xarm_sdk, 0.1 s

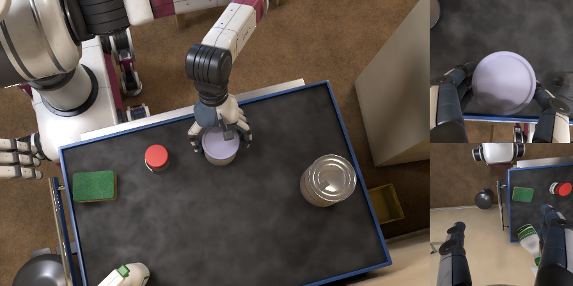R 460 3 1256, 0 0 -100, 0 100 0, 126, tips 0 -75 145, 23 74 147, 0 74 147, -23 74 147. L 450 417 1019, 42 0 -91, 0 -100 0, 88, tips 0 55 145, 23 -49 147, 0 -51 147, -23 -48 147. Camera 691 338 2023, -23 6 -97, 26 97 0
right.set_servo_cartesian([460.2, 3.1, 1256.3, -180.0, 0.0, 180.0])
right.set_gripper_position(850)
right.move_thumb(0.0, -75.3, 145.1)
right.move_index(23.0, 73.6, 146.7)
right.move_middle(0.0, 73.6, 146.7)
right.move_ring(-23.0, 73.6, 146.7)
left.set_servo_cartesian([450.2, 417.0, 1019.1, -179.8, -25.1, 0.0])
left.set_gripper_position(593)
left.move_thumb(0.0, 55.0, 144.9)
left.move_index(23.0, -48.9, 147.3)
left.move_middle(0.0, -50.7, 147.2)
left.move_ring(-23.0, -47.8, 147.1)

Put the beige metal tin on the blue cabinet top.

right.set_servo_cartesian([460.2, 2.9, 1256.4, -180.0, 0.0, 180.0])
left.set_servo_cartesian([450.2, 417.0, 1019.2, -179.8, -25.1, 0.0])
left.set_gripper_position(850)
left.move_thumb(0.0, 76.0, 144.9)
left.move_index(23.0, -69.9, 147.2)
left.move_middle(0.0, -72.7, 147.2)
left.move_ring(-23.0, -69.8, 147.1)
